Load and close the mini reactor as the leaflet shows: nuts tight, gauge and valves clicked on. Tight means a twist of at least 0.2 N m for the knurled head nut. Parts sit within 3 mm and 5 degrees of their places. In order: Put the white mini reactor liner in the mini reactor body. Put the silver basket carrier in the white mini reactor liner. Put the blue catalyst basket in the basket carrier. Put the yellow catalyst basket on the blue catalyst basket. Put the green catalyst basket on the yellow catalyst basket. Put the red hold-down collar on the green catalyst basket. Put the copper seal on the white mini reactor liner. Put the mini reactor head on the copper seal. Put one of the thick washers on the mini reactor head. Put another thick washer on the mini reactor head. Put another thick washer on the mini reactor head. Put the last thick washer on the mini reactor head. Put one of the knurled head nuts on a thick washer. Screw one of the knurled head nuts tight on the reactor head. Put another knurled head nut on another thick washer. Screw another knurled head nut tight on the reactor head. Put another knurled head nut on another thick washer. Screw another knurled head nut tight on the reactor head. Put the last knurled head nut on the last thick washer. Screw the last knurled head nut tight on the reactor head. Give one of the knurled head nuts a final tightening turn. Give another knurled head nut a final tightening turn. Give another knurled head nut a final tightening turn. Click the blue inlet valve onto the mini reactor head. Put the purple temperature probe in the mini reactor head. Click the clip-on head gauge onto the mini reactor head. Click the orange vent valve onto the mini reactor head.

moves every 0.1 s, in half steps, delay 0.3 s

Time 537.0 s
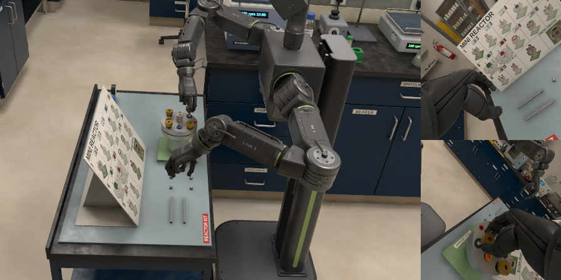C536 R500745640500600500522500403018t512523604i520553605m504555605r491535547l482535543e512686732 L497740538500600500600500505033t512483604i520438606m505438605r492466555l482467550e588702507

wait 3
R502500504
R505500506
R505506506
R504514504
R502520502
R502522502
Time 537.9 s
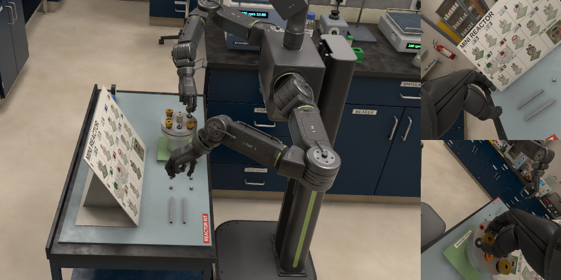C536 R500745640500600500522500403018t512523604i520553605m504555605r491535547l482535543e512686732 L497740538500600500600500505033t512483604i520438606m505438605r492466555l482467550e588702507

hold
R502508502500500502500
hold
hold
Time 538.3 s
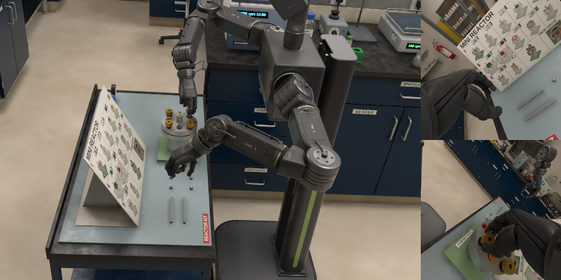C536 R500748640500600500522500403018t512523604i520553605m504555605r491535547l482535543e512688732 L497740538500600500600500505033t512483604i520438606m505438605r492466555l482467550e588702507

hold
R500502502500536500500
R502502502500574500500
R504504504500606500500e514486515
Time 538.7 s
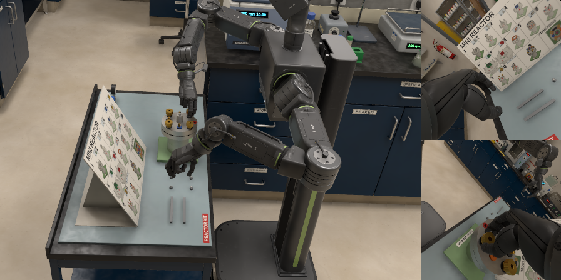C536 R500749640500600500522500403018t512523604i520553605m504555605r491535547l482535543e512688732 L497740538500600500600500505033t512483604i520438606m505438605r492466555l482467550e588702507

R504504504500620500500
R502502502496630500500
R500500500494636501500t504516495m501488496r500501500e475538471
R500500500494640503500e455516436
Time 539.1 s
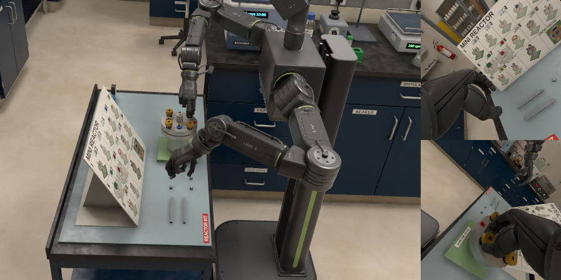C536 R500749640499600501493501400018t511524604i520553605m504556605r491535547l482535543e513685734 L497740538500600500600500505033t512483604i520438606m505438605r492466555l482467550e588702507

R502500500496642502500e440470390
R504500498496640502500e441400343
R504502500498640502500e460344303
R502502502500640504500e491330286
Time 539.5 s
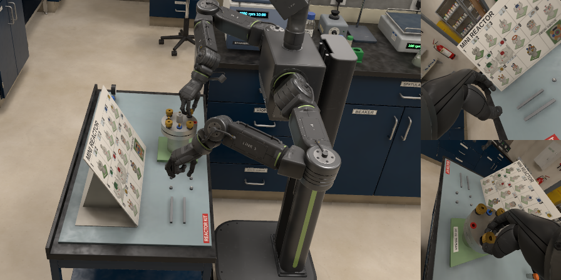C536 R500749640501600501429502429018t511525604i520553605m506557605r491536547l482535543e510689731 L497740538500600500600500505033t512483604i520438606m505438605r492466555l482467550e588702506

R502500504502640504500t506515496m499488496e518354293
R503500506504640504500e540384311
R502500504502642502500e539426345
R502502504502642502500e529466380
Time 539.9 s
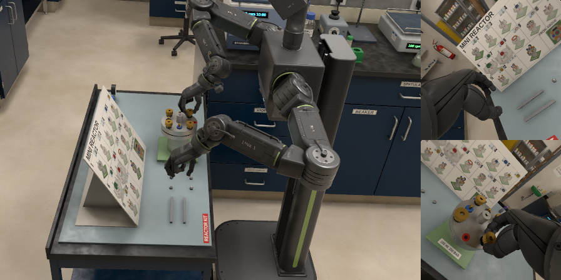C536 R500749639502600499400502498018t509525603i520553605m506557605r491536547l482535543e503670705 L497740538500600500600500505033t512483604i520438606m505438605r492466555l482467550e588702507

R502502504500640500500t504515496e522486409
R502500504500614500500t501507498i499495498m500495498e521488433
R504498504500572500500t499500500i500501500m500501500
R504498504500508500500t498500500m500502500e500502496
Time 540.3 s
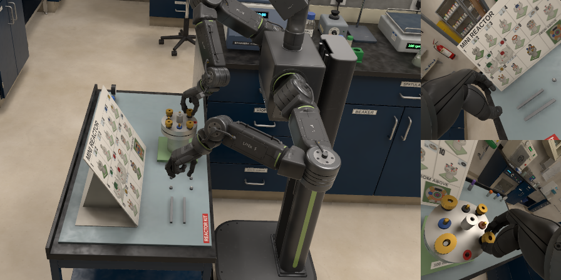C536 R500749640500600500427500568018t513524604i520554605m506556605r491536547l482535543e508655679 L497740538500600500600500505033t512483604i520438606m505438605r492466555l482467550e588702507

R504496504500442500500t499499500i500502500m500502500e489508529
R502498504500394502500t499499500i500502500m500502500
R502498502500368502500t499497500i500503500m500504500e507476546
R504498500500358502500t499496500i500505500m500503500r500500501l500499501
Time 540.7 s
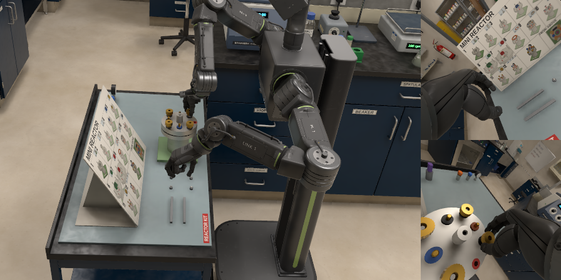C536 R500749640500600500465500594021t513523604i521555605m506558605r491536547l482535543e510653672 L497740538500600500600500505033t512483604i520438606m505438605r492466555l482467550e588702507

R504498500500354500500i499504500r500498505l500498505e500490591
R506498499500354500500t500498500r500499504l500499503e484522632
R506498501500354500500r500499506l501498503e487536654
R504498502500354502500r500499504l501499504e499540661
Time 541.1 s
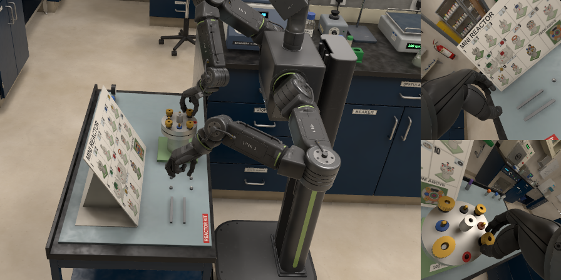C536 R499749640500600500417500555028t512519605i521559605m506561605r491536547l482535543e510651679 L497740538500600500600500505033t512483604i520438606m505438605r492466555l482467550e588702507

R506498501500354502500e510556670
R506498503500354502500r500500502e522566663
R505500506500354500500r500500501e526554632
R500498504496376500500e525526580
